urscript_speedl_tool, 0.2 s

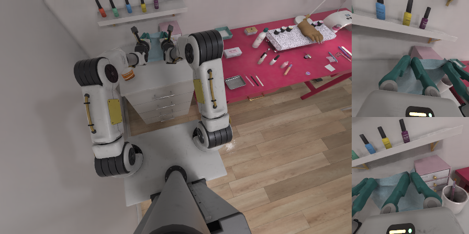R -70 468 696, -23 7 97, 97 0 23, 2. L -173 466 687, 6 6 100, 100 0 -6, 2. Camera 675, 0 93 36, 100 0 0

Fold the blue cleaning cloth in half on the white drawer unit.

speedl(in_tool([0.000, 0.000, 0.000, 0.00, 0.00, 0.00]), a=5) # right
rq_move(255) # right
speedl(in_tool([0.000, 0.000, 0.000, 0.00, 0.00, 0.00]), a=5) # left
rq_move(255) # left
